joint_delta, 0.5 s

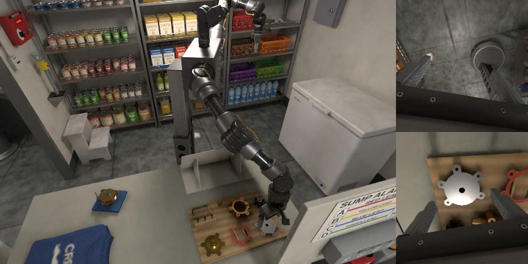R joints 72 60 -112 52 -54 14 -39, 456 -658 78, 0 0 -100, -79 -61 0, 100. L joints -6 131 3 115 -66 35 126, 370 519 481, 0 0 -100, 0 -100 0, 110. Torso joints 939. Base. Camera 254 -1207 1023, -16 76 -63, 98 18 -4

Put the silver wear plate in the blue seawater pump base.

R426446500405560541496500 L500500500501500500501500 B500500500
